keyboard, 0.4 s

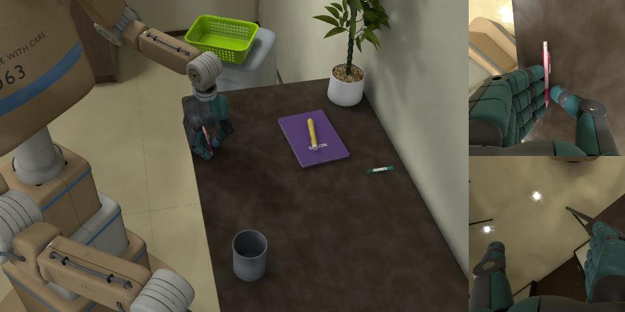R -113 983 398, 0 100 0, 57 0 82, 156, tips 0 -96 181, 43 93 184, 14 93 184, -14 93 184, -43 93 184. L -87 1128 1149, 0 100 0, 97 0 24, 9, tips 0 20 180, 43 -15 184, 14 -15 184, -14 -15 184, -43 -15 184. Camera 1155, -1 72 69, 100 1 0

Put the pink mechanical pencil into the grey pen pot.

L> x9 thumb 0 -2 0 index 0 7 0 middle 0 7 0 ring 0 7 0 little 0 7 0
